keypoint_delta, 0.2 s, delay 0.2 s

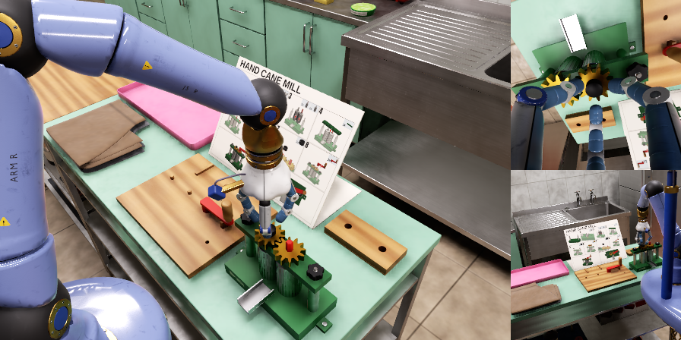R -6 554 510, 0 100 0, 6 0 100, 35, tips 0 -25 147, 22 13 147, -22 13 147. Base. Camera 720, -3 64 77, 100 5 0

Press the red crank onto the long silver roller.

R456489558496500490505500511t500494500i505503500m495503500 B500500500
